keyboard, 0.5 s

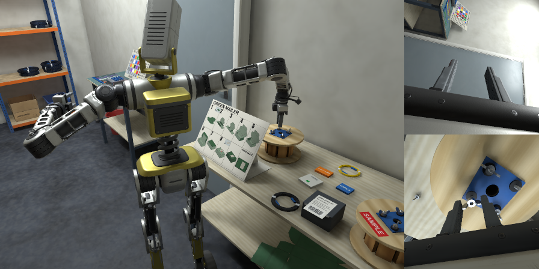R 403 658 1400, 0 100 0, -4 0 -100, 33. L -685 491 1387, 7 0 100, 0 -100 0, 50. Base. Camera 1620, -1 46 89, 100 2 0

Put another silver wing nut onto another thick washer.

R> f3 x32
